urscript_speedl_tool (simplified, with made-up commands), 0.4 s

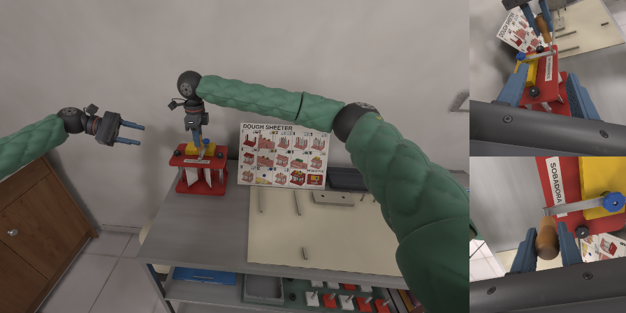R -136 402 650, 0 100 1, 9 -1 100, 26. L -346 366 633, 95 31 8, -11 54 -83, 50. Base. Camera 1562, 0 59 81, 100 0 0

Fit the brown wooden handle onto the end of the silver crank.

right: speedl(in_tool([-0.006, -0.002, 0.001, 0.00, 0.00, 0.00]), a=5)
right: rq_move(255)
left: speedl(in_tool([0.000, 0.000, 0.000, 0.00, 0.00, 0.00]), a=5)
left: rq_move(139)
set_base([0.000, 0.000, 0.000])
